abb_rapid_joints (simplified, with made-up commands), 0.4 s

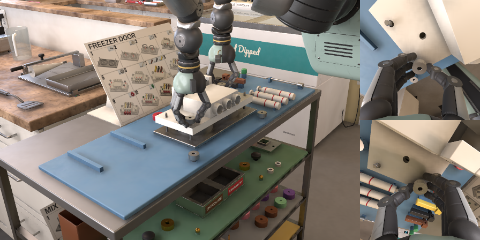R joints 97 29 -111 95 -71 5 125, 541 -152 94, 0 0 -100, 86 52 0, 24, tips 0 -21 144, 23 14 146, 0 21 147, -23 15 146. L joints 112 25 -131 118 -53 4 -131, 444 139 95, 0 0 -100, -61 -79 0, 24, tips 0 20 144, 23 -16 146, 0 -21 147, -23 -17 146. Torso joints 852. Base. Camera -231 931 566, 61 -67 -42, -75 -66 -4
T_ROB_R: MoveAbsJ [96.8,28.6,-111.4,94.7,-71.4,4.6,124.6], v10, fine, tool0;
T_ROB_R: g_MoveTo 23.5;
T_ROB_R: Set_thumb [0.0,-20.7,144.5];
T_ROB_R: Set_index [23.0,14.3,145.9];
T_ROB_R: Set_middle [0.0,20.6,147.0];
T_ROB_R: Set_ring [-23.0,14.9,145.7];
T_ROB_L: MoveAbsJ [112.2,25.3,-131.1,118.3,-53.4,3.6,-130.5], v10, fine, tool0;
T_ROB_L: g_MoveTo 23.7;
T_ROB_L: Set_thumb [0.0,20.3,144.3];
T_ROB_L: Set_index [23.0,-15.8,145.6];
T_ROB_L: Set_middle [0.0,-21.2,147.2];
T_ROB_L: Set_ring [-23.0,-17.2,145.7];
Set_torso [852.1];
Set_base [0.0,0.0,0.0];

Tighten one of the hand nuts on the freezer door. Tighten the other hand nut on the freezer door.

T_ROB_R: MoveAbsJ [94.6,29.1,-108.2,94.1,-73.7,2.6,158.3], v40, fine, tool0;
T_ROB_R: g_MoveTo 22.6;
T_ROB_R: Set_thumb [0.0,-20.9,143.6];
T_ROB_R: Set_index [23.0,14.2,145.9];
T_ROB_R: Set_middle [0.0,21.4,147.0];
T_ROB_R: Set_ring [-23.0,14.8,145.7];
T_ROB_L: MoveAbsJ [114.1,23.6,-134.2,118.4,-50.4,4.1,-163.8], v40, fine, tool0;
T_ROB_L: g_MoveTo 23.4;
T_ROB_L: Set_thumb [0.0,21.2,144.3];
T_ROB_L: Set_index [23.0,-15.5,145.5];
T_ROB_L: Set_middle [0.0,-22.2,147.2];
T_ROB_L: Set_ring [-23.0,-16.8,145.2];
